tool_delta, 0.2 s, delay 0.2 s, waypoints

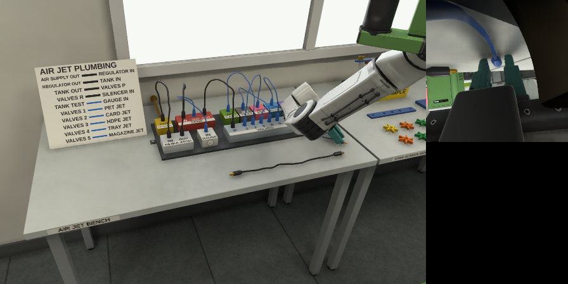R 514 735 1089, 66 68 -31, 43 0 90, 23. Base. Camera 755, 1 57 82, 100 -2 0

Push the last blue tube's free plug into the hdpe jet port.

R478500480501516501477 B500500500
